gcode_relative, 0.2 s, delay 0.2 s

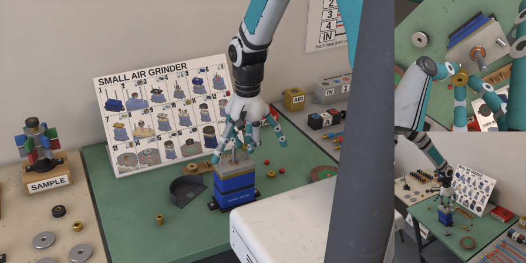R 524 -6 172, 0 1 -100, 100 -2 0, 20, tips 0 -17 146, 100 -33 140, 11 14 146, -11 15 146, -89 -29 145. Base. Camera -272 417 775, 80 -29 -53, -37 -93 -5

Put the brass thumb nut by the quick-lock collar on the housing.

G91 G1 X-0.8 Y-0.4 Z-1.6 A0.1 B0.0 C0.0 S5.0
